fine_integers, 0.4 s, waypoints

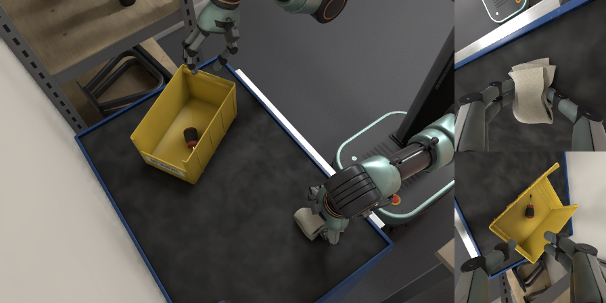R 708 -231 192, 45 4 -89, 88 -18 44, 43, tips 0 -31 145, 12 30 147, -12 30 147. L 679 157 25, -3 -18 -98, 42 89 -17, 48, tips 0 33 145, 12 -33 146, -12 -33 146. Camera 961 331 878, -21 -44 -87, -83 56 -8
70787,-23083,19150,21547,18140,5532,4339,0,-3069,14543,1152,2970,14694,-1152,2991,14705,67937,15655,2481,6768,30427,-2790,4834,0,3279,14454,1151,-3252,14560,-1152,-3279,14587

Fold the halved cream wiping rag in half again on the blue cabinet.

70785,-23092,19149,21546,18139,5532,4304,0,-3073,14538,1152,2979,14688,-1151,2999,14699,67941,15645,2476,6773,30427,-2788,2445,0,2291,14347,1152,-1877,14458,-1152,-1930,14482
